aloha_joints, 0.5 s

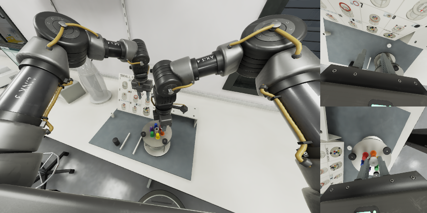R joints 111 -5 -108 103 -66 16 91, 432 24 229, 0 0 -100, -96 -29 0, 25. L joints 112 9 -128 75 -62 30 -34, 622 160 241, 0 0 -100, -16 -99 0, 43. Torso joints 885. Base. Camera 131 8 682, 69 7 -72, 10 -99 0
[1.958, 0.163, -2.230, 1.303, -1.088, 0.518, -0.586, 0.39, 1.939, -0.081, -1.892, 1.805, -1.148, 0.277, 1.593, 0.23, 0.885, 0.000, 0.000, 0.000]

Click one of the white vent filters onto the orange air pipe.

[1.958, 0.164, -2.229, 1.304, -1.088, 0.517, -0.586, 0.39, 1.911, -0.092, -1.909, 1.791, -1.142, 0.251, 1.586, 0.00, 0.885, 0.000, 0.000, 0.000]
